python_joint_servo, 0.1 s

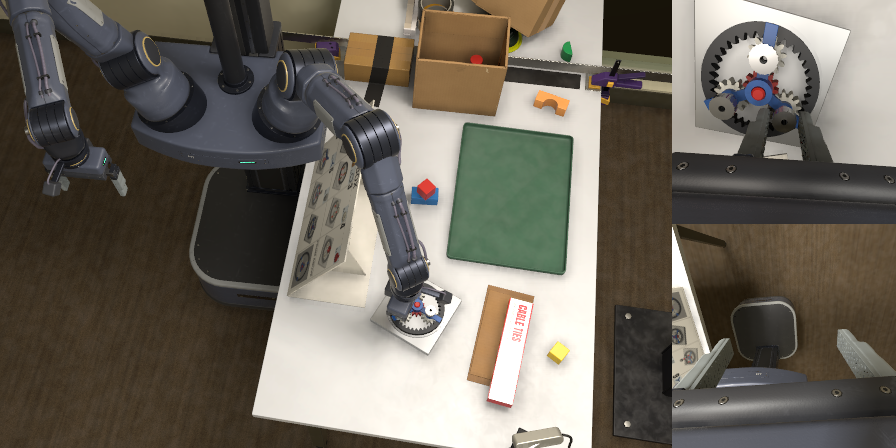R joints -14 11 5 95 -20 81 24, 409 -177 439, 0 0 -100, 0 -100 0, 110. L joints 23 53 -20 83 -1 34 40, 459 464 68, 0 0 -100, 95 -30 0, 30. Torso joints 585. Base. Camera 1100 454 1792, -44 -9 -90, -13 99 -4
right.servo_j([-0.242, 0.197, 0.090, 1.665, -0.353, 1.409, 0.411])
right.gripper.move(0.110)
left.servo_j([0.398, 0.927, -0.348, 1.452, -0.024, 0.592, 0.698])
left.gripper.move(0.030)
torso.move(0.585)
base.move(0.000, 0.000, 0.000)

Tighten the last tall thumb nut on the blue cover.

left.servo_j([0.332, 0.949, -0.458, 1.453, 0.135, 0.596, 1.056])
